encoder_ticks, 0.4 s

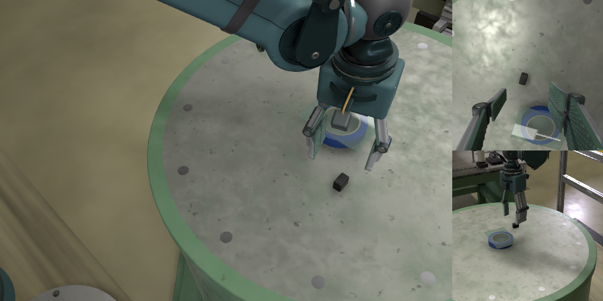R joints 80 40 128 0 90 -51, 190 -899 83, 0 0 -100, 48 88 0, 90. Torso joints 180. Camera -272 -738 707, 60 7 -79, 0 -100 -10
2958,2502,3504,2049,3070,1464,90,180

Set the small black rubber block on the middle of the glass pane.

2973,2505,3523,2050,3070,1600,90,180
